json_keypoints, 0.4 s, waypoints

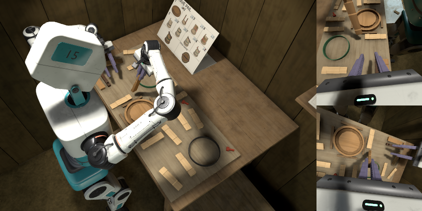R 407 101 223, -11 28 -95, -10 95 29, 10. L 330 293 112, 5 -57 -82, -99 -13 4, 41. Base. Camera 2 -705 1299, 30 47 -83, 84 -54 0
{"right": {"points": [421.1, 67.0, 337.1, 408.9, 86.8, 218.4, 405.9, 115.0, 227.2]}, "left": {"points": [324.8, 361.0, 210.0, 299.8, 288.6, 112.6, 360.6, 296.8, 110.4]}, "base": [0.0, 0.0, 0.000]}

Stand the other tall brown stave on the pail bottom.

{"right": {"points": [363.9, 85.5, 358.8, 361.8, 82.3, 238.4, 361.3, 102.3, 239.6]}, "left": {"points": [265.4, 419.8, 178.9, 237.6, 347.7, 82.1, 298.8, 351.1, 81.4]}}
